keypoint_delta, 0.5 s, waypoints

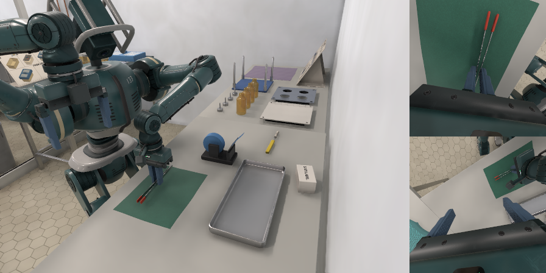R -280 254 515, 0 100 0, 63 0 78, 110. L -181 529 691, 0 100 1, -92 0 40, 10. Base. Camera 1440, -2 48 88, 100 5 0

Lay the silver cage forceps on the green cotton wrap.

R500500500 L498514495503500496495500500
